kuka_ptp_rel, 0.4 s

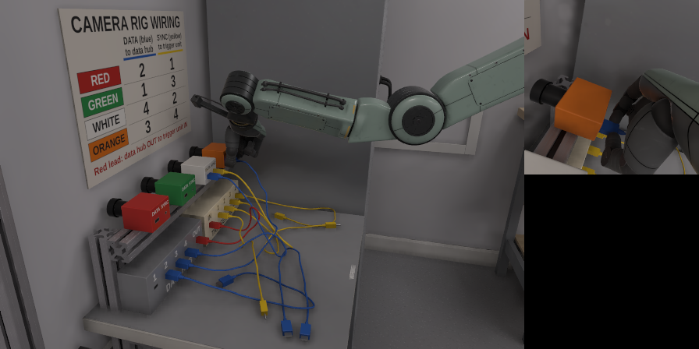R joints -25 54 49 -43 -94 101, 817 184 161, 29 1 -96, 22 -97 6, 4, tips 18 40 128, 24 71 132, 8 54 75, -14 52 67. Torso joints 631. Camera 197 963 512, 53 -77 -36, -83 -56 0

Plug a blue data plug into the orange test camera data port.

PTP_REL {A1 -0.05, A2 -0.83, A3 3.03, A4 -0.15, A5 -1.64, A6 -1.47}
GRIP(8.5)
SET_thumb({thumb_x 1.0, thumb_y -6.2, thumb_z 0.6})
SET_index({index_x -1.0, index_y 6.3, index_z -0.5})
SET_middle({middle_x 0.0, middle_y -0.5, middle_z 2.1})
SET_ring({ring_x 0.0, ring_y -0.5, ring_z 2.1})
